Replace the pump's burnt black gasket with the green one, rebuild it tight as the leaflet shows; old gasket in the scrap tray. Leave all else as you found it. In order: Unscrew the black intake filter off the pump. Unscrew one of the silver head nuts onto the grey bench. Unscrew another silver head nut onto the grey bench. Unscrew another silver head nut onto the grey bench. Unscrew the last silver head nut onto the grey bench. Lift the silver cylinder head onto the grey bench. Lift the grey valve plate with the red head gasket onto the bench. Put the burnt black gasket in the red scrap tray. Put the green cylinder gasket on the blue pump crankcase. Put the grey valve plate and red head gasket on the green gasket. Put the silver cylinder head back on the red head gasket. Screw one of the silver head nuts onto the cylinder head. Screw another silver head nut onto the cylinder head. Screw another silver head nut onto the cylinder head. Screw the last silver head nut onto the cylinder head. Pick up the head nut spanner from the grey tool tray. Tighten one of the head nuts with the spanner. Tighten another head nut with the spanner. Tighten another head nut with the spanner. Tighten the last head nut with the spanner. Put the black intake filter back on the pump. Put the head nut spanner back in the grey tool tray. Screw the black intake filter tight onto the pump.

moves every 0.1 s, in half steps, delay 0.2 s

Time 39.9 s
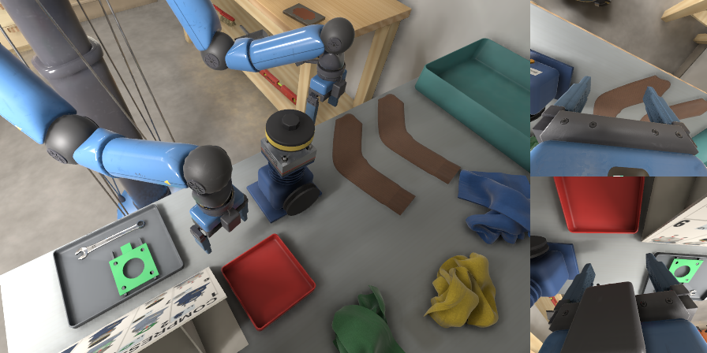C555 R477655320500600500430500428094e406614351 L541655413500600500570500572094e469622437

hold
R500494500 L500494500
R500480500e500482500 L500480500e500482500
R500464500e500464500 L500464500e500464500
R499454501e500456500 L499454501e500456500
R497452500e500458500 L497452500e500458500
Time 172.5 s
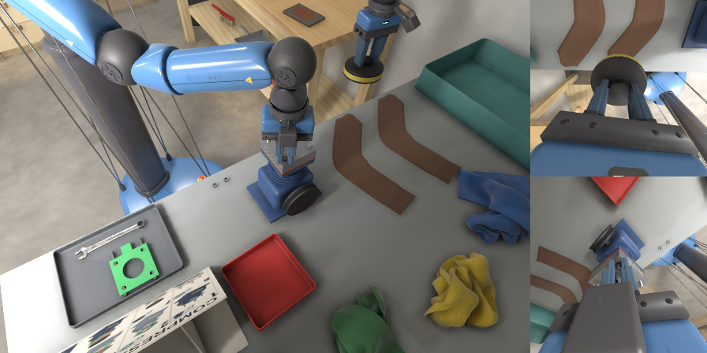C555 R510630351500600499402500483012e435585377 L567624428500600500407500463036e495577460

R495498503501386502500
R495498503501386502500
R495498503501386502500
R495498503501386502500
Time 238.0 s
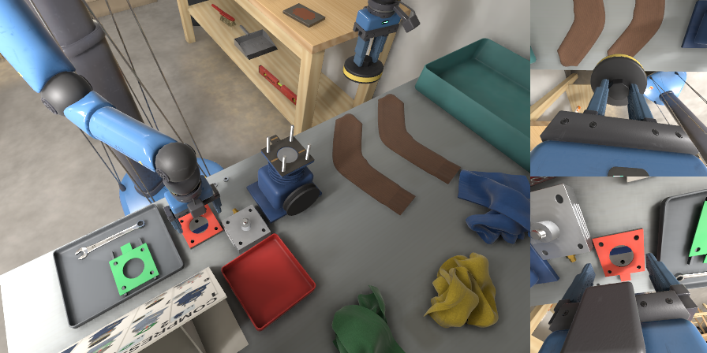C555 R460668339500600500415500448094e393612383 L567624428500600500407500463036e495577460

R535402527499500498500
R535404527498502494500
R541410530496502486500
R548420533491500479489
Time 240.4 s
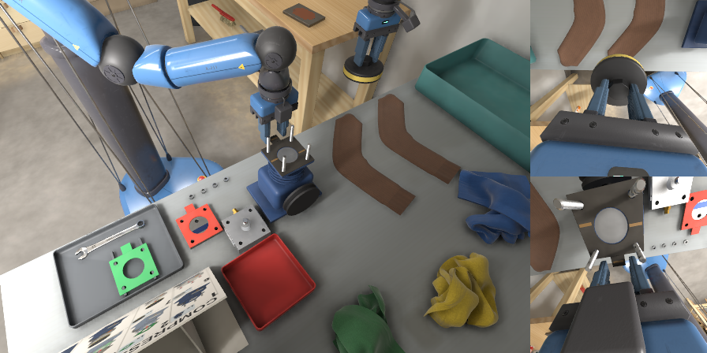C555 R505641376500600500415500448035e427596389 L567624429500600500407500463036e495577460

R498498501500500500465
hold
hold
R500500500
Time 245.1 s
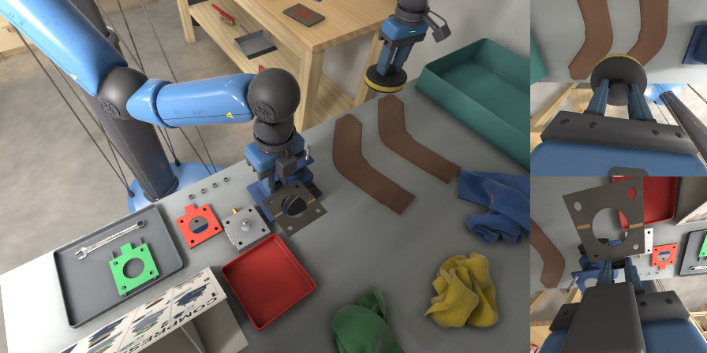C555 R504635332503600500416503446023e432598365 L581624419500600500407500463036e508577451

R474572445498498501500
R475574444
R477574443
R478574448500498500500
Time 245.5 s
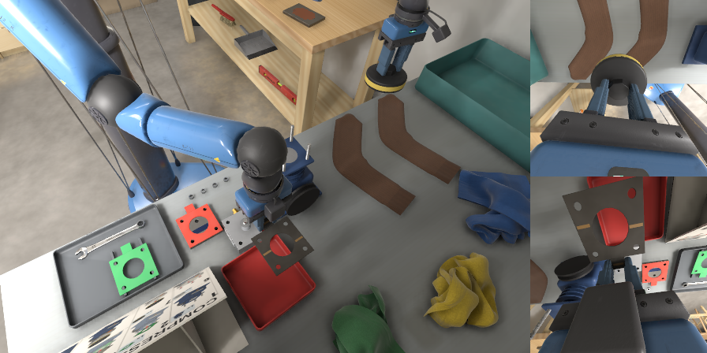C555 R498652319501600500417501445023e429599361 L580624419500600500407500463036e508577451

R485574462499498503500
R490568478498500501500
R496540491
R498512501
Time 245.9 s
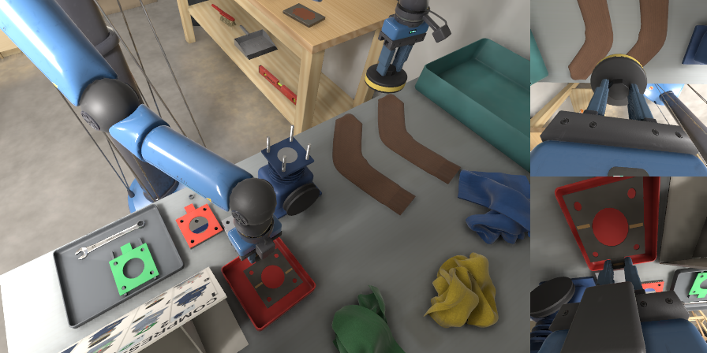C555 R494669310500600500417500444023e430596356 L581624419500600500407500463036e508577451

R499498503
hold
R501502502
R502520503
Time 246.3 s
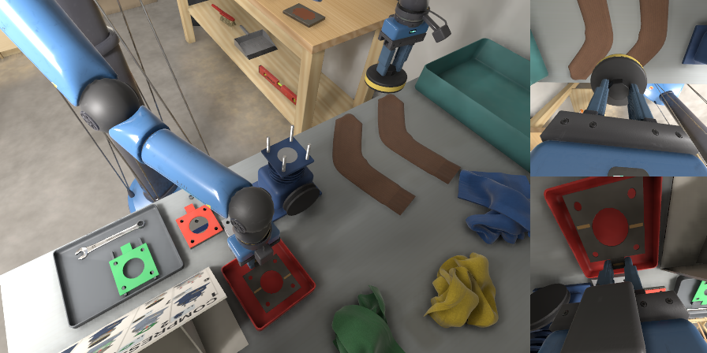C555 R494670310500600500417500444023e430596356 L580624419500600500407500463036e508577451

R503536505
R503540505
R501536502
R498526501
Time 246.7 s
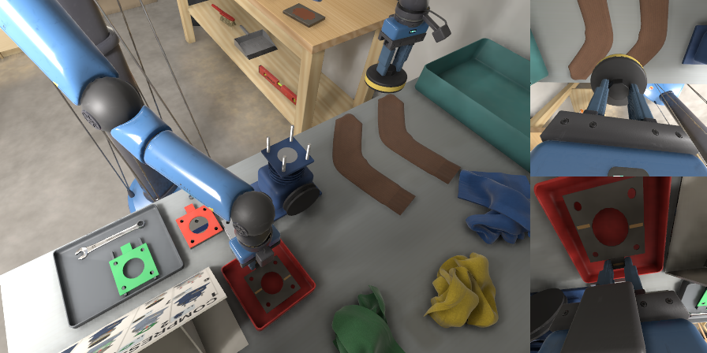C555 R495677311500600500417500444023e432594355 L581624419500600500407500463036e508577451

R500516500
R500508500
hold
hold
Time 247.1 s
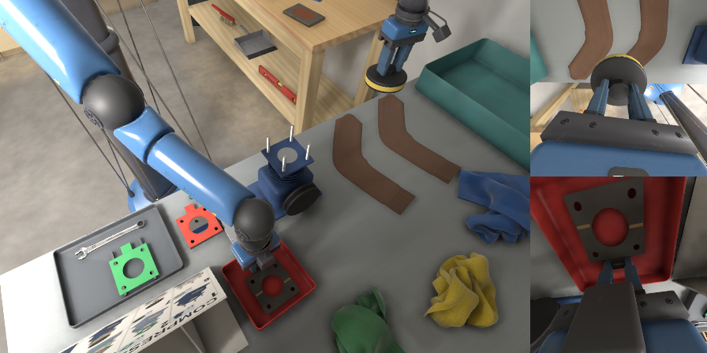C555 R495681311500600500417500444023e434592354 L581624419500600500407500463036e508577451

R498498501500500500513
hold
hold
hold
hold
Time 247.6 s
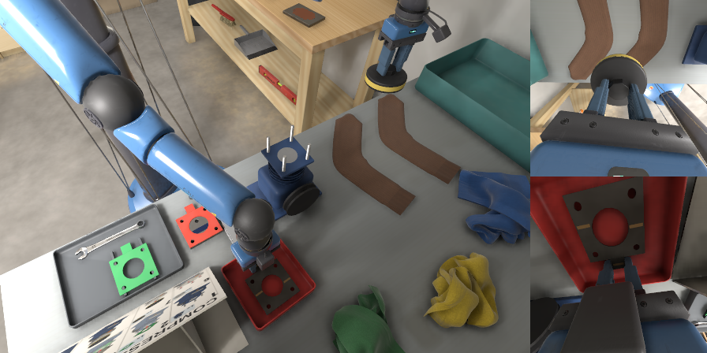C555 R495681311500600500417500444023e434593354 L581624419500600500407500463036e508577451

hold
R500500500
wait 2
R500460500
R500420500
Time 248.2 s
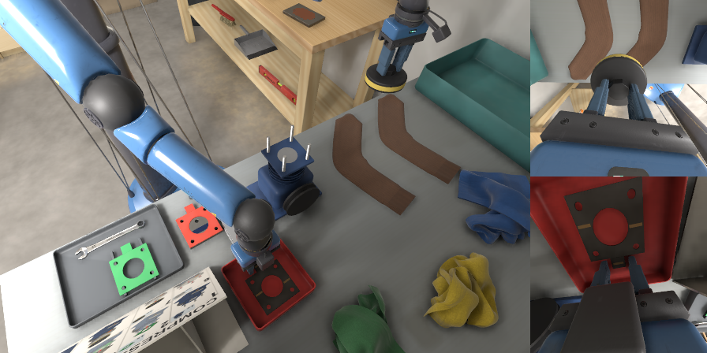C555 R495682311500600500417500444036e434592354 L581624419500600500407500463036e508577451

R496408501
R491414501
R477428501
R461444502
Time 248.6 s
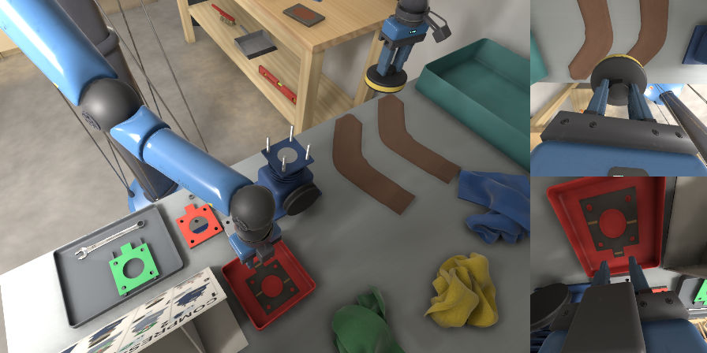C555 R494665311501600499417500444036e428598357 L580624419500600500407500463036e508577451

R436468501501502502500
R417486502
R406502502501502502500
R400514501
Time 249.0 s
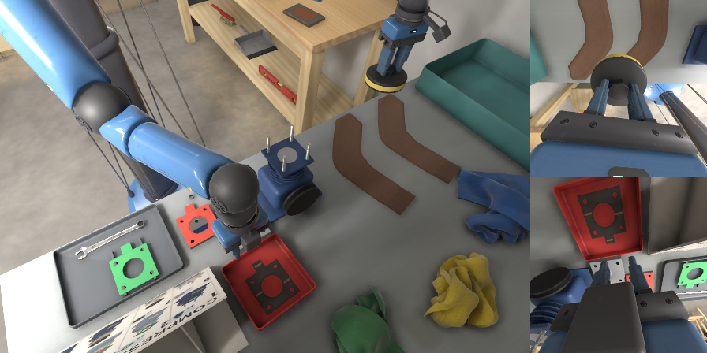C555 R484655311501600499416500445036e418604361 L581624419500600500407500463036e508577451

R400524504500502500500
R404532503500504500500
R406538502
R406540502501502502500
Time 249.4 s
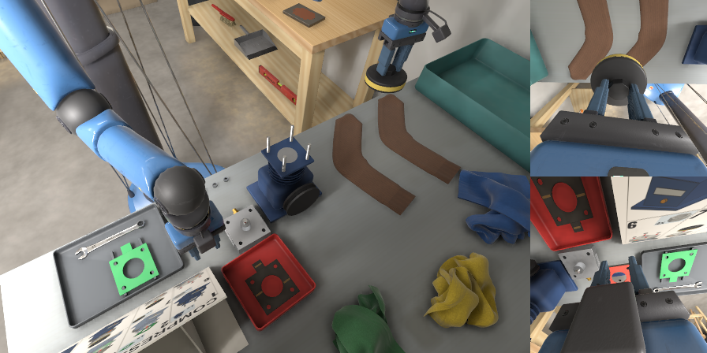C555 R462659312501600500416501446036e403611368 L580624419500600500407500463036e508577451

R408540503
R408540503499502503503
R406540502
R413538502500502500500
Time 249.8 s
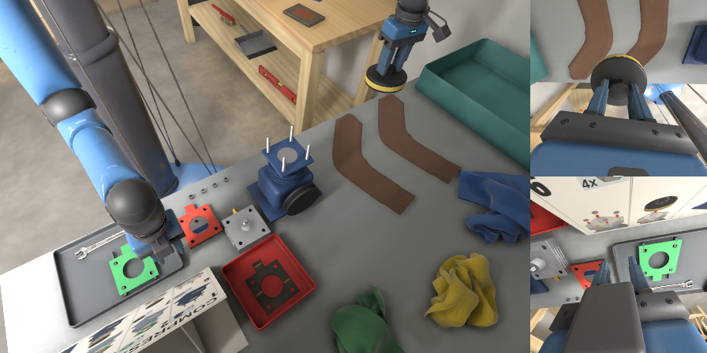C555 R442668312501600500415501448036e392615377 L581624419500600500407500463036e508577451

R449522502
R484506501
hold
hold
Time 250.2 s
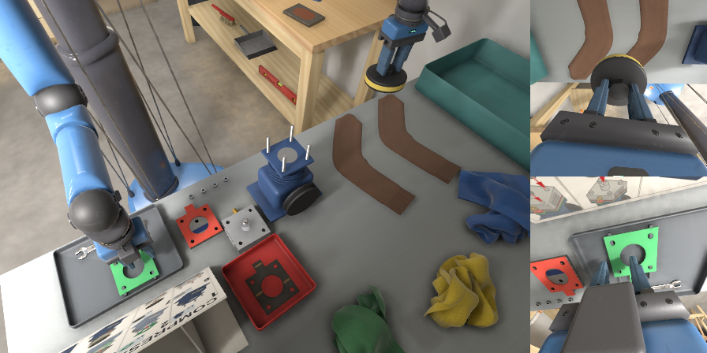C555 R427674313501600500414501449039e387615382 L580624419500600500407500463036e508577451

hold
hold
hold
B495500500
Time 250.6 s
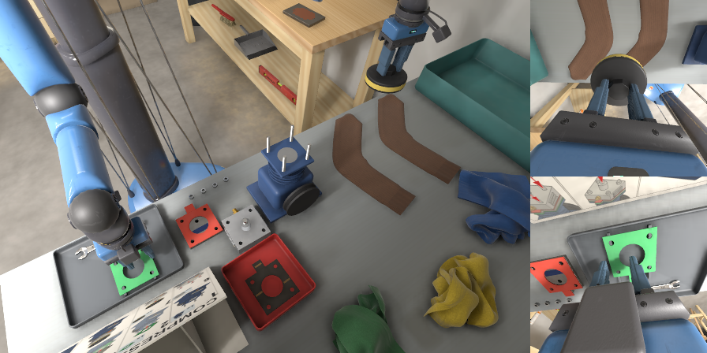C555 R427674313500600500414500449039e387615382 L581624419500600500407500463036e508577451

B483501500
B469502501
B462502501
B466502500
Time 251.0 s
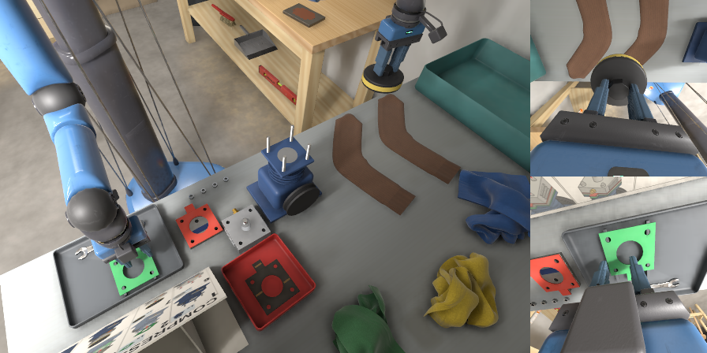C555 R423675316499600501414500449039e382615386 L576625422499600500407499463036e502577455

B479502500
hold
hold
hold
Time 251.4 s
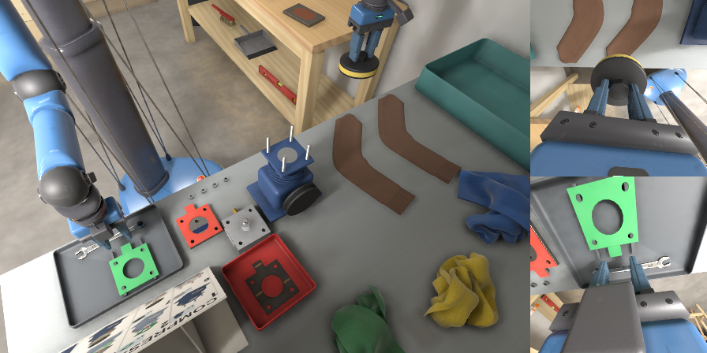C555 R411673324501600499414501449039e373615392 L564622431501600499407501463036e494577461

hold
hold
hold
hold
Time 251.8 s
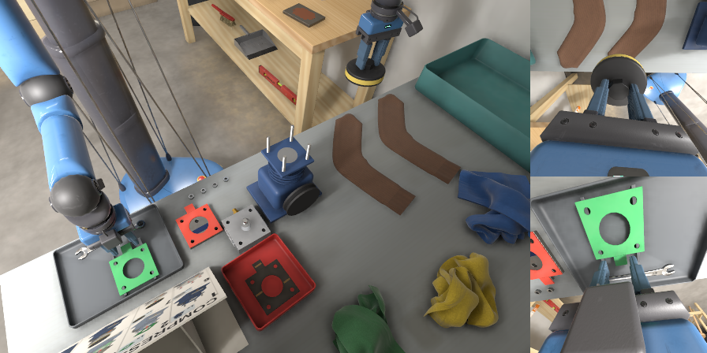C555 R415675321500600501414500449039e374615391 L569625428499600500407499463036e495577460

hold
hold
hold
B500500500
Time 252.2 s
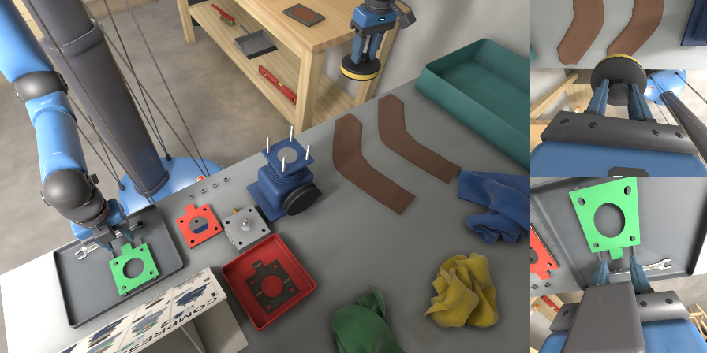C555 R413674323500600500414500449039e373615392 L566624429500600500407500463036e494577461

hold
hold
hold
hold
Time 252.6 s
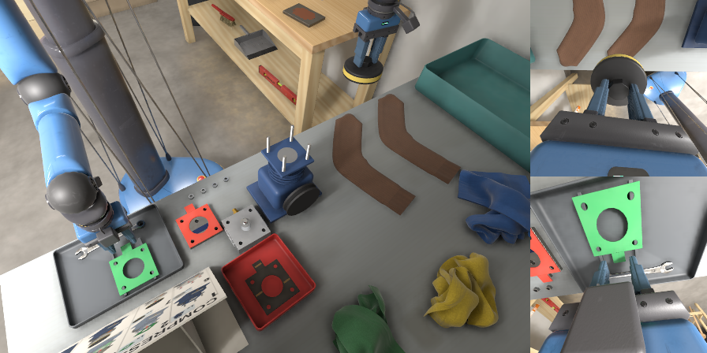C555 R413674322500600500414500449039e374615392 L567624429500600500407500463036e494577460

R501516497500500500497
R501530494
R501528497
R498520501
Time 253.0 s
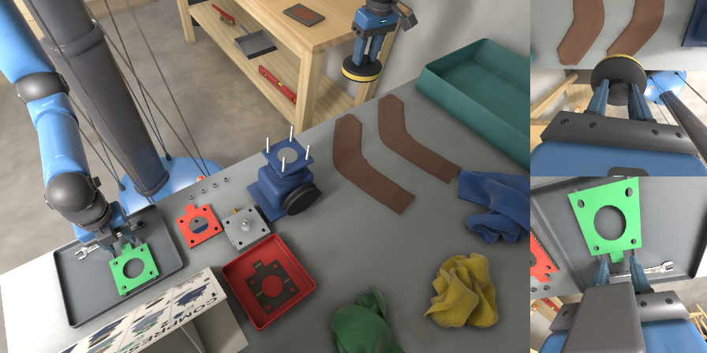C555 R413678322500600500414500449039e374615392 L567624429500600500407500463036e494577461

hold
R498500501
R500500500500500500464
hold
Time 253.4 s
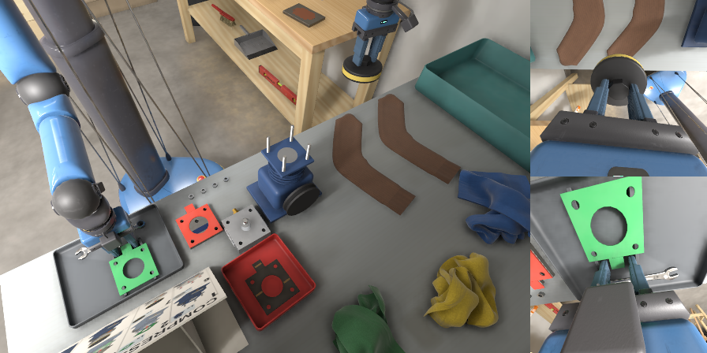C555 R413680322500600500414500449036e374615391 L566624429500600500407500463036e494577461

hold
hold
hold
hold
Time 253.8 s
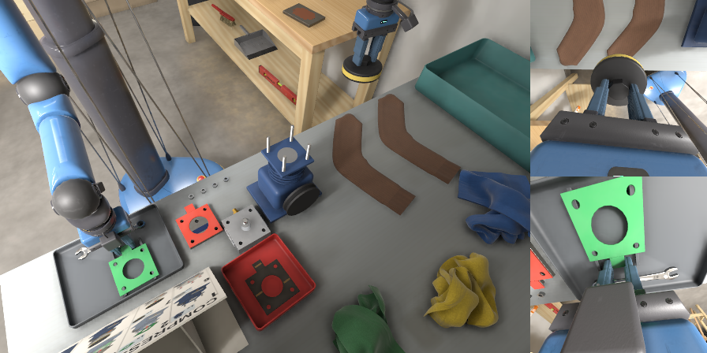C555 R413680322500600500414500449023e374615391 L567624429500600500407500463036e494577461

R500472500
R508444505
R531436518
R552440533
R568440542
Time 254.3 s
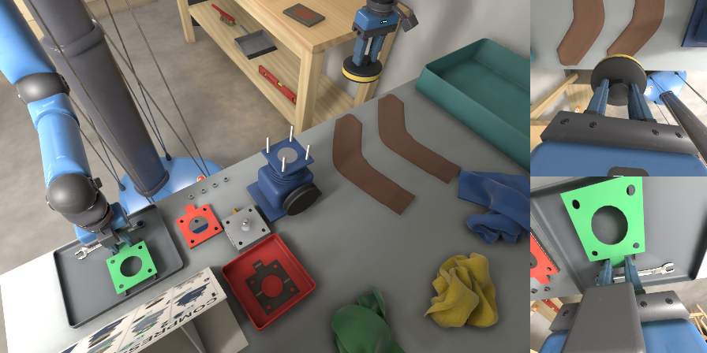C555 R415672323500600500414500449023e374615392 L567624429500600500407500463036e494577461

R575440544
R576440543
R576442543
R577442545499500498500
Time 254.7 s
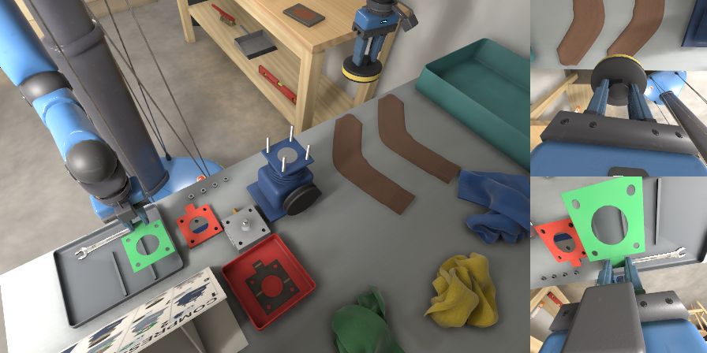C555 R430659332500600500414500449023e378615390 L567624429500600500407500463036e494577461

R577442545497500495500
R579440544495500489500
R579440544493500483500
R579440544493500483500
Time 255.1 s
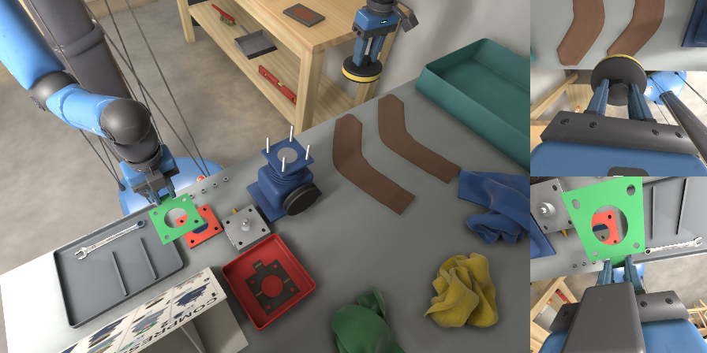C555 R447646342502600497414501449023e386614387 L567624429500600500407500463036e494577461

R581442543493500483500
R581446543497498485500
R580452546500498488500
R582464549502500492500
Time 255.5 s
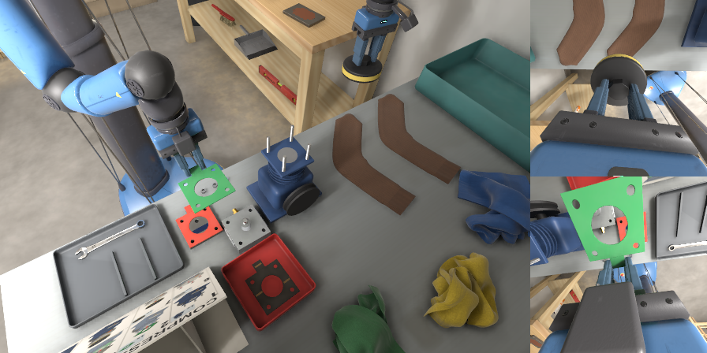C555 R465633352515599492415509448023e394612387 L567624429500600500407500463036e494577461

R584474552
R586484554505500504500
R586490554508500509500
R586494554509498513500
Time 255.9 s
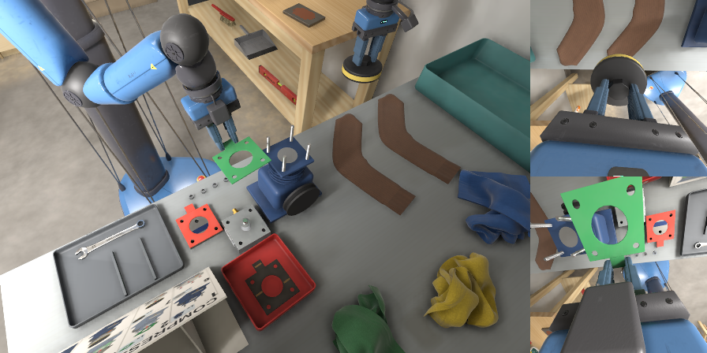C555 R484626363519598493415512448023e409606387 L567624429500600500407500463036e494577461

R582498552507498517500
R558508538505500518500
R531518522504500517500
R511514510502500511500
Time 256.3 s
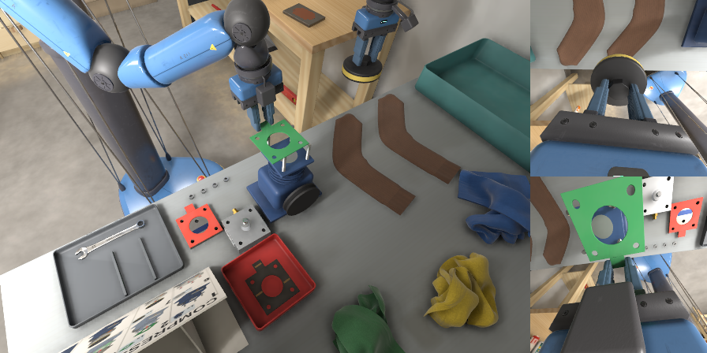C555 R503625374506600499415505448023e427595388 L567624429500600500407500463036e494577461

hold
R497498499
hold
hold
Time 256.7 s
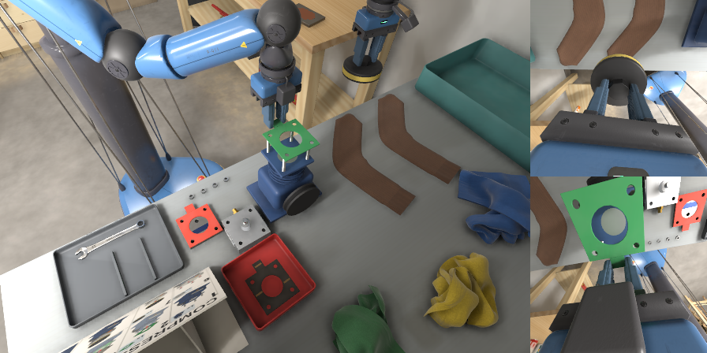C555 R505628376500600500414500448023e430592389 L567624429500600500407500463036e494577461

R498502501
R497506499499500498500
R497508499
R497508499
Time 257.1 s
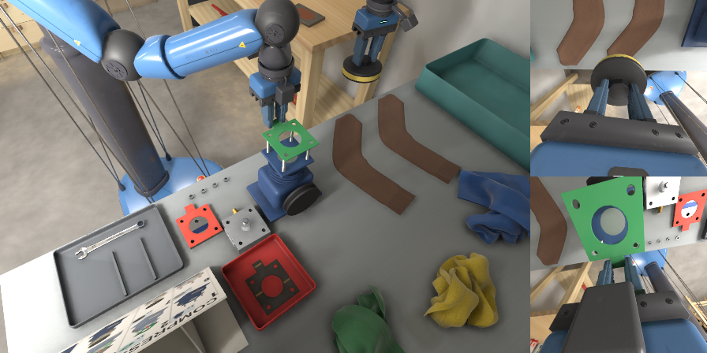C555 R505628376500600500414500448023e429593389 L567624429500600500407500463036e494577461

R498510501
R498512501
R498512501
hold
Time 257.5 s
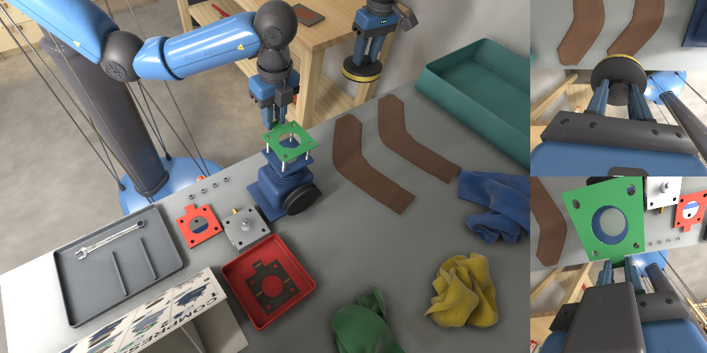C555 R505629376501600499415500448023e429593389 L566624429500600500407500463036e494577461

hold
hold
R500498500499502498500
hold
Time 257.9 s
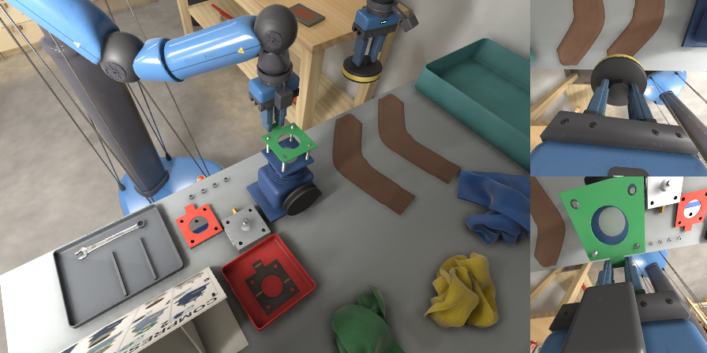C555 R505631377500600500414500449023e429594389 L567624429500600500407500463036e494577461

R500500500500502500500
R500502500
R500502500
R500502500
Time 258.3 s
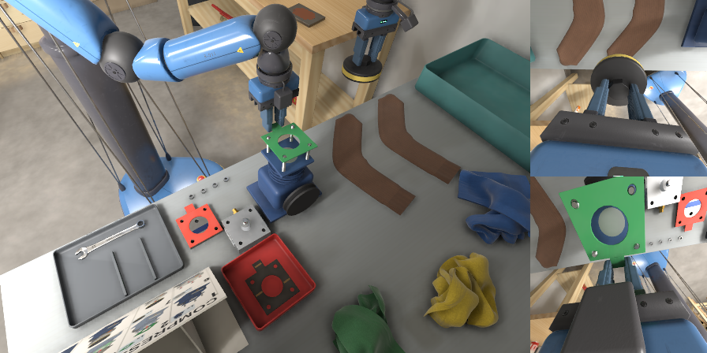C555 R505631377501600500414500450023e428594389 L567624429500600500407500463036e494577461

R499502498
R499502498
hold
hold
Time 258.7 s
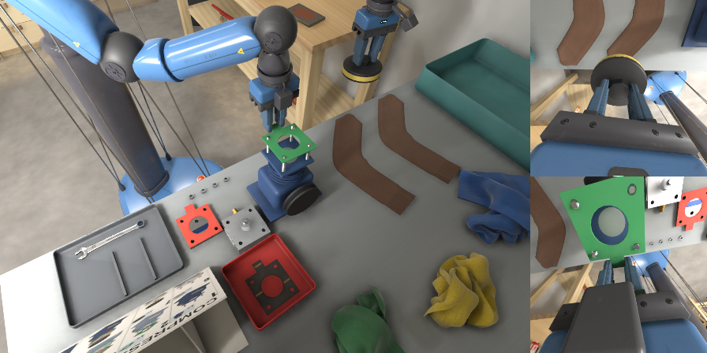C555 R505632377501600500414500450023e428594389 L567624429500600500407500463036e494577461

R500504500501500502500
R500506500
R500506500504500502500
R500504500504500502500
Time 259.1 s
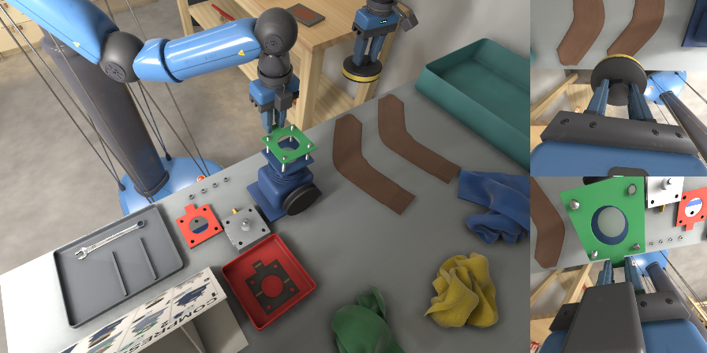C555 R505633377500600500414500450023e429594389 L567624429500600500407500463036e494577461

R499504498504500502500
R499504498504500502500
R500502500
hold
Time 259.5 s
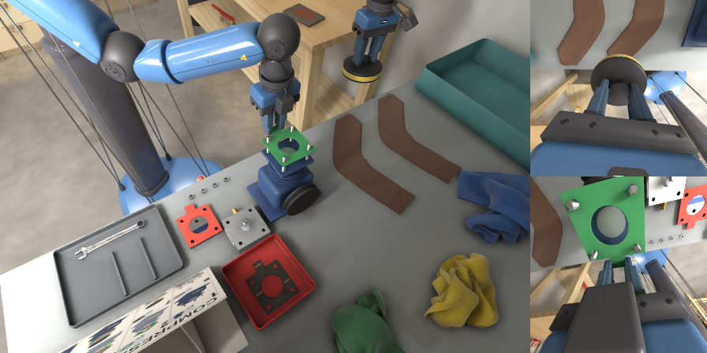C555 R505634377498600504414500449023e429593388 L567624429500600500407500463036e494577461

hold
hold
R500514500
R500528500
R499534498503500501500
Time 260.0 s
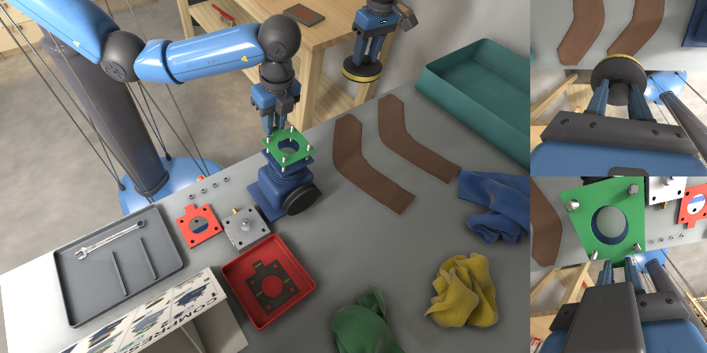C555 R505635377498600504414500449023e429593388 L567624429500600500407500463036e494577461

R499530498
R500520500
R500510500
R500506500
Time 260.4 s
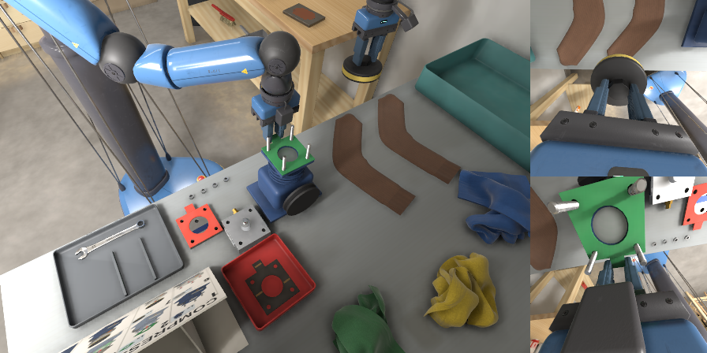C555 R505641377497600505414500449023e429594388 L567624429500600500407500463036e494577461

hold
hold
R502500499500500500500
hold
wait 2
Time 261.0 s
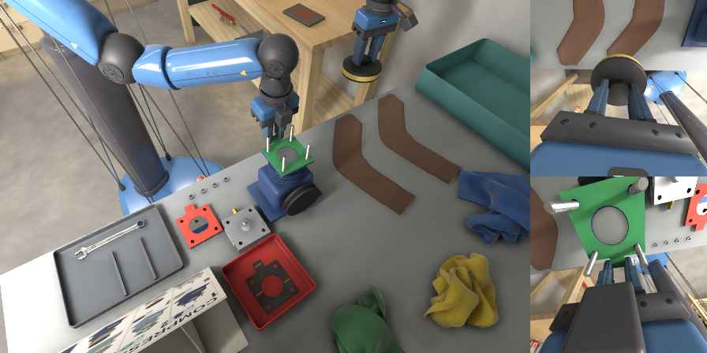C555 R505642377498600505414501449023e428594388 L566624429500600500407500463036e494577461

R500500500500500500515
hold
hold
hold
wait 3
